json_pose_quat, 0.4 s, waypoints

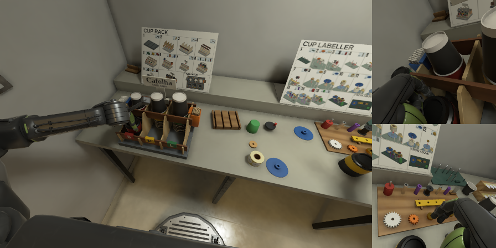R 444 -661 170, 15 5 -99, 70 -71 7, 76, tips 15 2 125, 23 92 126, 7 92 126, -10 40 66, -22 39 59. L 479 310 106, 14 -5 -99, -74 -67 -7, 42, tips 15 -8 124, 15 -84 125, 6 -45 63, -10 -43 56, -22 -42 51. Base. Head 8 50. Camera 98 9 602, 63 9 -77, 14 -99 0
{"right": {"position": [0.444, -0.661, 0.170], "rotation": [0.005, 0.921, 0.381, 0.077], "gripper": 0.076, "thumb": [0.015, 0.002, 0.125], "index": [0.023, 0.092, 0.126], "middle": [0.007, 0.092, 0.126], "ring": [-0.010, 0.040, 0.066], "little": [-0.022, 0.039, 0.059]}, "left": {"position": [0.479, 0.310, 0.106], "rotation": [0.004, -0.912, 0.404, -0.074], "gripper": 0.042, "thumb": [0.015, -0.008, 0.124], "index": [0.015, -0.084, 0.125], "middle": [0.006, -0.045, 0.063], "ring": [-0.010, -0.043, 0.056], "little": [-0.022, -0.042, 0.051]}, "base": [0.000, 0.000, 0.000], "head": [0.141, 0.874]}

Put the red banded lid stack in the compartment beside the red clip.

{"right": {"position": [0.444, -0.661, 0.171], "thumb": [0.015, 0.001, 0.125], "little": [-0.021, 0.039, 0.059]}, "left": {"position": [0.479, 0.310, 0.096], "rotation": [0.005, -0.911, 0.404, -0.080], "gripper": 0.027, "thumb": [0.016, -0.019, 0.124], "index": [0.016, -0.074, 0.125], "little": [-0.021, -0.041, 0.051]}}
